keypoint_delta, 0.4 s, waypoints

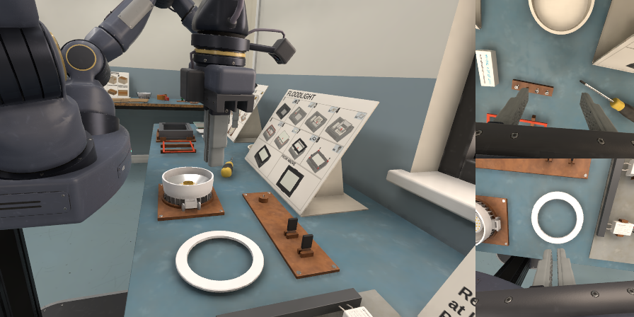R -28 108 344, -3 100 7, 45 8 -89, 7. L -17 173 986, 0 100 -1, 39 0 -92, 74. Base. Camera 293, 2 31 95, 100 -6 0

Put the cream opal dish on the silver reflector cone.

R502489484506502489511499481 L598539545468501489534501513 B500500500
